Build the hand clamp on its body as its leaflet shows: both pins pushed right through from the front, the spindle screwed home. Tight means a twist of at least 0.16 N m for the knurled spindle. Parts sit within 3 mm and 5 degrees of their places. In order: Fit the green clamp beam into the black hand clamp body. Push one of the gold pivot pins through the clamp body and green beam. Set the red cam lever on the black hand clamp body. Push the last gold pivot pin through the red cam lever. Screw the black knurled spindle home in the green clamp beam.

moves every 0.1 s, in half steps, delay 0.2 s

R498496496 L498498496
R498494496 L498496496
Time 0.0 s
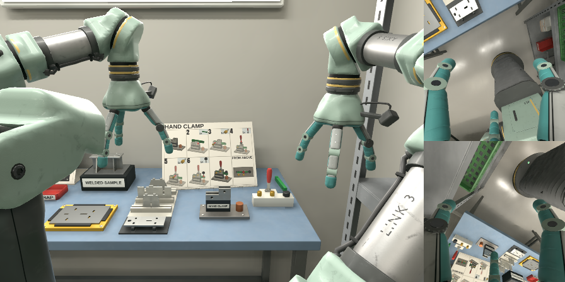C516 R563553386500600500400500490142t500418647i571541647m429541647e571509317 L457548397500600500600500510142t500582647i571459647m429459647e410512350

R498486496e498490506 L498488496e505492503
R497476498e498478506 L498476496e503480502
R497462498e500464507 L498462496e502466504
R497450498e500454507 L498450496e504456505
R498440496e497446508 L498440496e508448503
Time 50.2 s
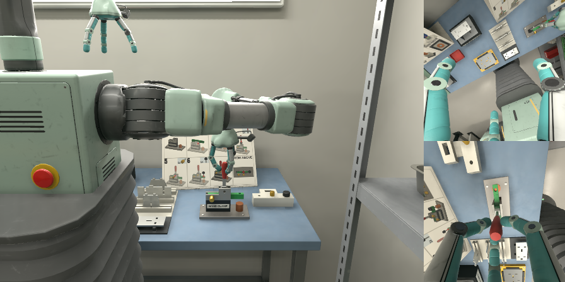C516 R513593485503600507439507421023t500484646i518511646m483510646e552535424 L417493491500600500600500500142t500582647i571459647m429459647e366457448

R501436498m498501500
R511414502498498499500
R551418517497496501500
R596442532496494499500
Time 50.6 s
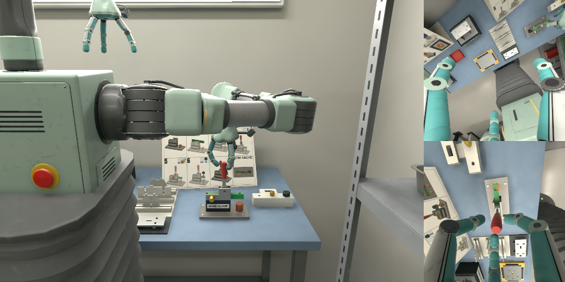C516 R513587485502600507439507421040t500472646i525514646m476514646e552533424 L417492491500600500600500500142t500582647i571459647m429459647e366457448

R633492544494492501500i500500501
R646538548494490501500
R638586545494490501500
R622620540496488499500
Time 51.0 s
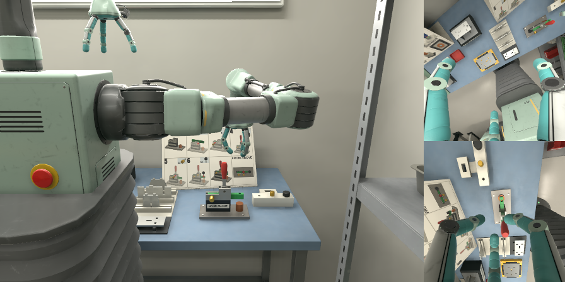C516 R528579491502600505442505419040t500472646i525514646m476514646e553529423 L417492491500600500600500500142t500582647i571459647m429459647e366457448

R605640533496488499500
R593648530498490499500
R580648524498492499500e466564545
R566638519498494499500e459562552
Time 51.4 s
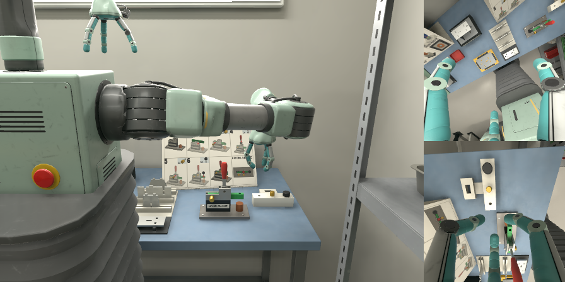C516 R550601498500600500447500415040t500472646i525514647m476514646e550539426 L417492491500600500600500500142t500582647i571459647m429459647e366457448

R543610511
R520578506
R504546501
R497524498
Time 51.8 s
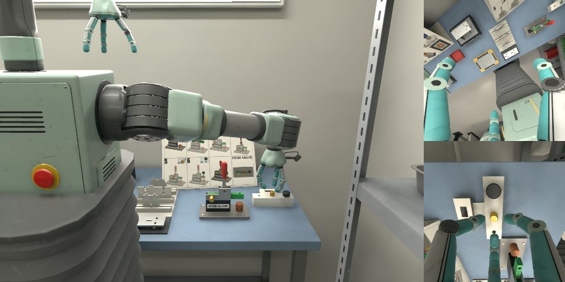C516 R559620500499600499449498414040t500472646i525514647m476514646e546546432 L417492491500600500600500500142t500582647i571459647m429459647e366457448

hold
hold
hold
hold
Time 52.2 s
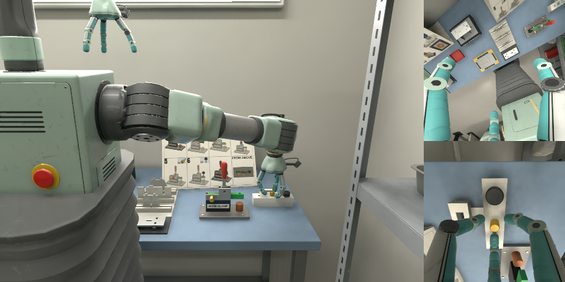C516 R560625501500600499450499414040t500472646i525514647m476514646e545549433 L417492491500600500600500500142t500582647i571459647m429459647e366457447

Rt500504501i495497500m503498501
hold
Rt500505500i495497499m504498500
Rt500506500i495497500m505497500
Rt500506500i495497500m505497500
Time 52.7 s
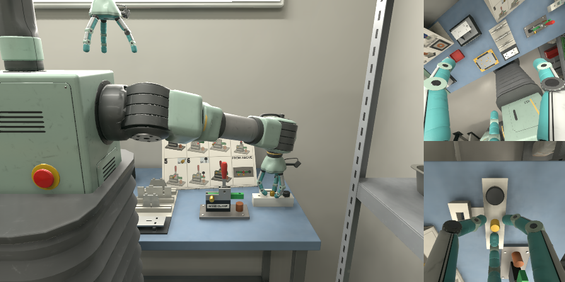C516 R559625501500600499450500414033t500476647i521512647m478512647e544549433 L417492491500600500600500500142t500582647i571459647m429459647e366457448

Rt500505500i496498500m505497500
Rt500506500i495497500m505497500
Rt500506500i495497500m505497500
Rt500506500i495497500m505497500
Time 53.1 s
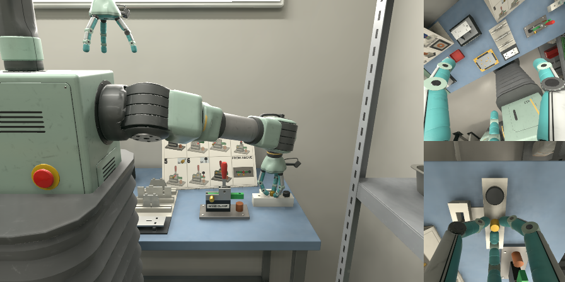C516 R559625501500600499450500414020t500483647i516509647m484509647e545549433 L417492491500600500600500500142t500582647i571459647m429459647e366457448

Rt500502499i498499499m502499499
Rt500507496i491495495m509495495
Rt500513493i483490490m516491490
Rt500515492i481489488m518489488
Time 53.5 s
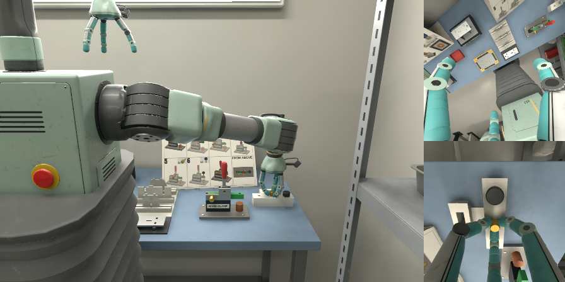C516 R559625501500600499450500414015t500486647i514508648m487508647e545549433 L417492491500600500600500500142t500582647i571459647m429459647e366457448

Rt500511494i485491491m515491491
Rm514492492
hold
R498490496
R498482496
R499468497
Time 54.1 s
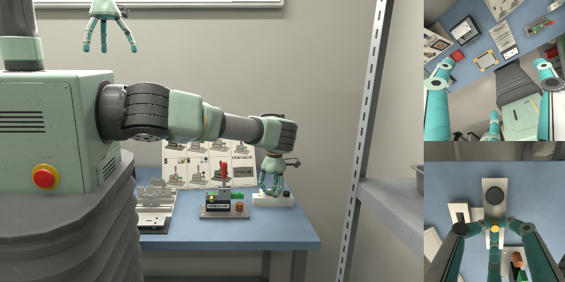C516 R559625501500600499450499414013t500487646i513507647m488507646e545549433 L417492491500600500600500500142t500582647i571459647m429459647e366457448

R498452499
R498440499
R497438498
R498446496
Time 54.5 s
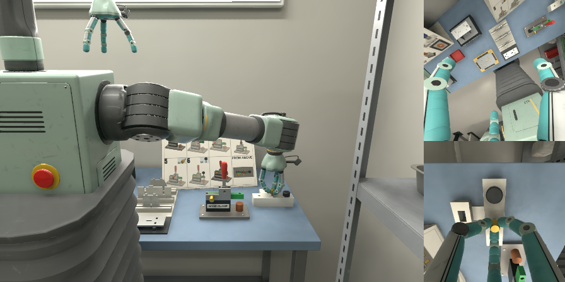C516 R560620501500600500450500414013t500487646i513507647m488507646e546546432 L417492491500600500600500500142t500582647i571459647m429459647e366457448

R497460498
R497476498
hold
hold
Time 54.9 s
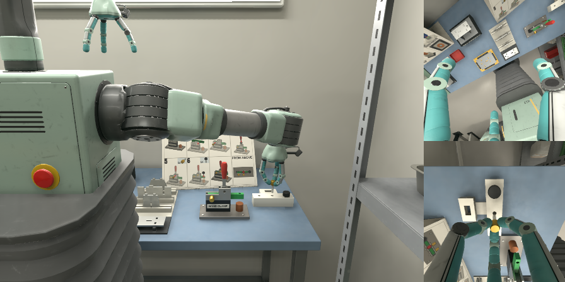C516 R560613501500600500450500414013t500487646i513507647m488507646e547544431 L417492491500600500600500500142t500582647i571459647m429459647e366457448

hold
R486492488512498493500
R475490479524496485500
R463486466537494476500
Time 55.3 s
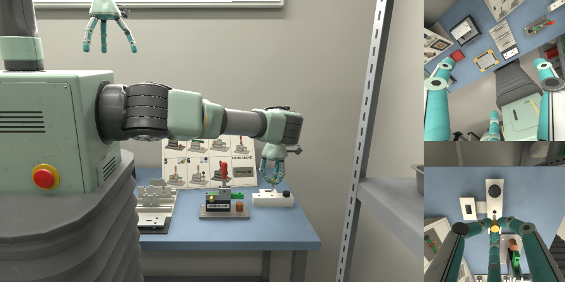C516 R560612501500600500450500414013t500487646i513507647m488507646e547543431 L417492491500600500600500500142t500582647i571459647m429459647e366457448

R454484458545492472500i484491490m515492491
R444482454551490469500t500513494i482490489m517491490
R440482453555490467500t500515492i480489487m519490488
R436484451559488465500t500516492i479488486m520489487
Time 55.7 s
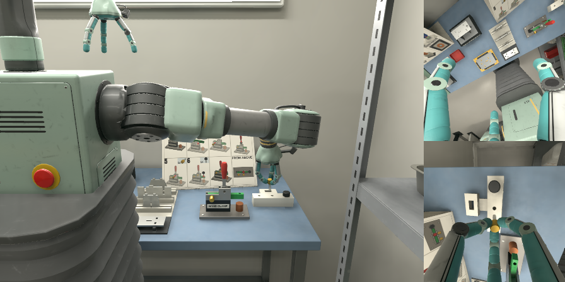C516 R555610497513597519454523414012t500487646i513507647m488507646e554541418 L417492491500600500600500500142t500582647i571459647m429459647e366457447

R435484450561488466500
R435488450561486466500t500515492
R433488449561486468500t500513493i481489488m518490489
R432492446563484470500t500512494i484490490m516492491
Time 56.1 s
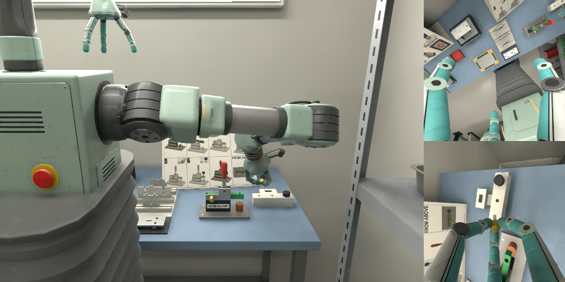C516 R546608490530581550467558425012t500487646i513508647m488507646e558536403 L417492491500600500600500500142t500582647i571459647m429459647e366457448

R429494444564482472500t500511495m515492492
R427500440565478478500t500512494i482489489m517491490
R425508436564474482500t500514493i480488487m519490489
R423518428563466488500t500515492i479487486m520490488
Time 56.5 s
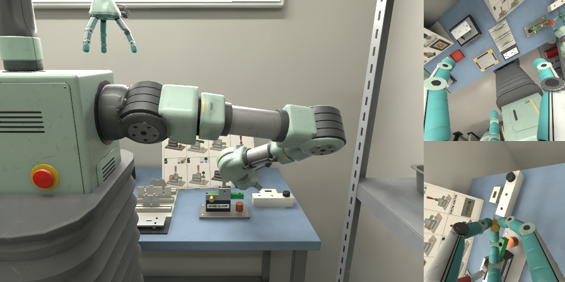C516 R535607482537554576486584448012t500487646i513508647m488507646e559537398 L417492491500600500600500500142t500582647i571459647m429459647e366457448

R420530421559460493500
R419538423556454498500e479576491
R417542429551452502500
R433532456538460504500i480488486m519490488
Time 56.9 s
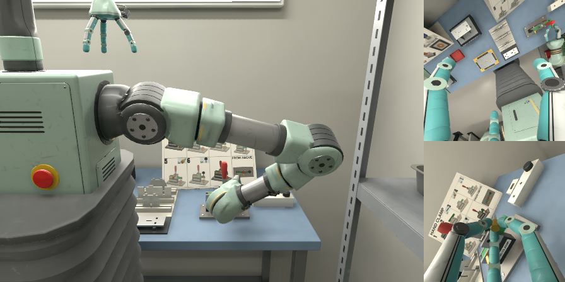C516 R523609471523522595499597478012t500487646i513507647m488507646e557548396 L417492491500600500600500500142t500582647i571459647m429459647e366457448

R457518486t500511495i484491491m514493493
R481504507509490501500
R494498513m514493492
hold
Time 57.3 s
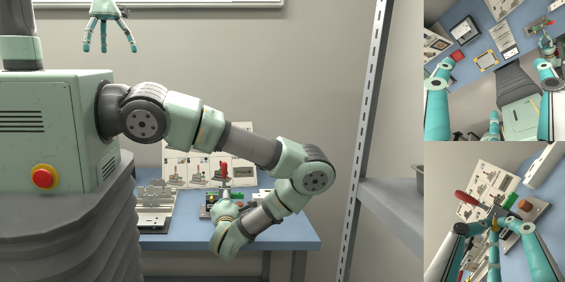C516 R512614465503502600500600498012t500487646i513508647m488507646e554559395 L417492491500600500600500500142t500582647i571459647m429459647e366457448

hold
R500496500
hold
hold
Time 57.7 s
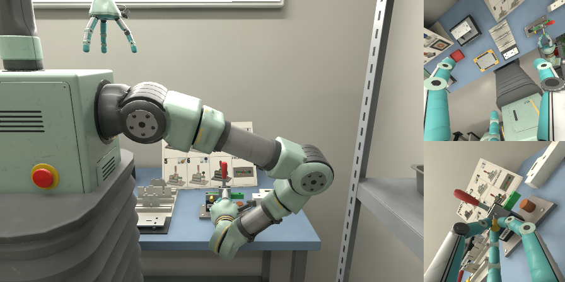C516 R512614467502502600500600498012t500487647i513508647m488507646e553559396 L417492491500600500600500500142t500582647i571459647m429459647e366457448

hold
R498498503503498499500
R497498508
R496498509504498501500
R498496511503498499500
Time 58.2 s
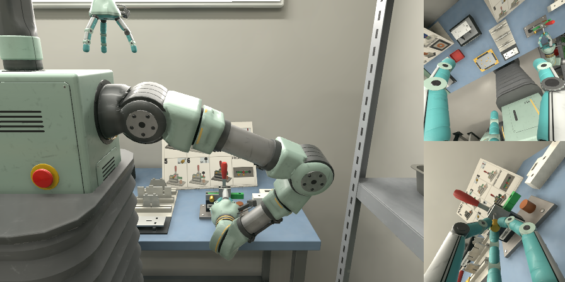C516 R512614467502501600500600499012t500487647i513508647m488507646e553559396 L417492491500600500600500500142t500582647i571459647m429459647e366457448

R498496511
R498496511
hold
hold
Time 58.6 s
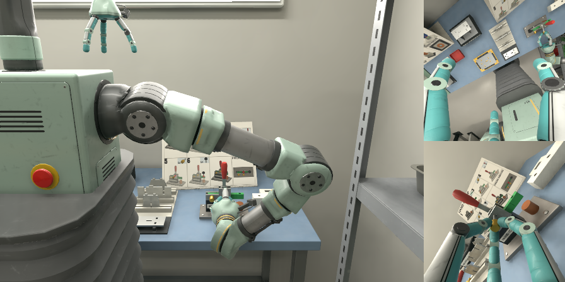C516 R512614469501500600500600500012t500487647i513508647m488507646e553560397 L417492491500600500600500500142t500582647i571459647m429459647e366457448

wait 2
R497496505
R498496513
R497496522i484490490m514494492
R497496527
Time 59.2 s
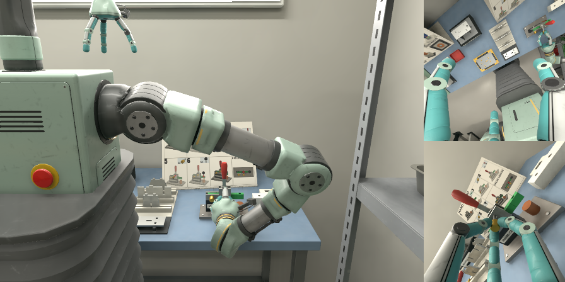C516 R512614470501500600500600500012t500487647i513508647m488507646e553560397 L417492491500600500600500500142t500582647i571459647m429459647e366457448

R499496528
R499496528
R497498522
R496496517
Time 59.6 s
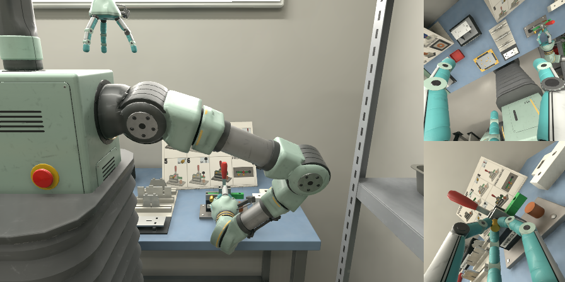C516 R512614474501500600500600500012t500487647i513507647m488507646e553560399 L417492491500600500600500500142t500582647i571459647m429459647e366457448

R497496508
Rt501511494i483490489m515494492
R499496504t501513493i481489488m517492491
Rt501514492i479487486m519491489
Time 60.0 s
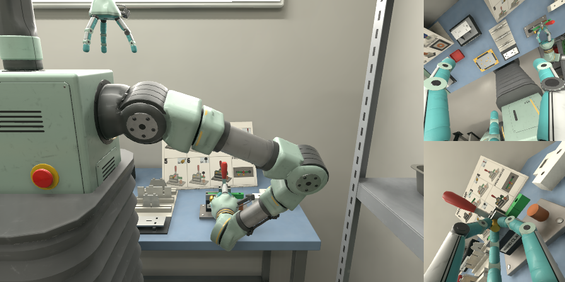C516 R512614477501500600500600500012t500487647i513507647m488507646e552561400 L417492491500600500600500500142t500582647i571459647m429459647e366457448

Rt501515492i478487485m519490488
Rt501515492i478487486
Rt500508496i489493494m510495495
R499496502t500499500i500500501m500500501
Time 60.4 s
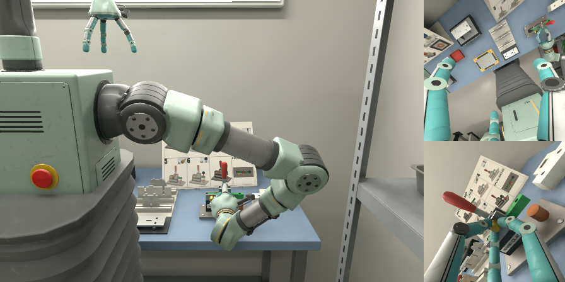C516 R512614477501500600500600500013t500487646i514508646m488507646e552561400 L417492491500600500600500500142t500582647i571459647m429459647e366457448

Rt500498500i501501500m499501500
R497496501t500498500i502501500m498502500
R498496499t500497500i503502500m497502500
R498496496t500492500i507504500m493504500
R498496489t500487500i513508500m487508500
R498496475i514508500m486508500
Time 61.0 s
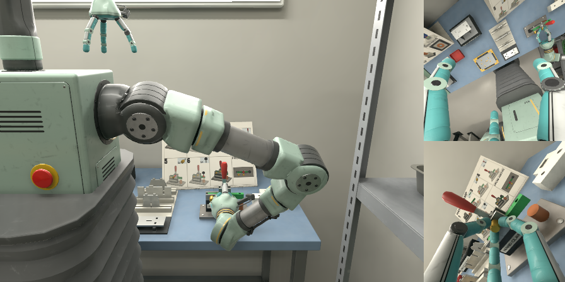C516 R512614477501500600500600500019t500483646i516509646m486509646e552561400 L417493491500600500600500500142t500582647i571459647m429459647e366457448

R503496459492504497500i506504500
R515494445481514492500i499500500m495502500
R530490450466524487500m501499500
R542488465454532482500i498499500
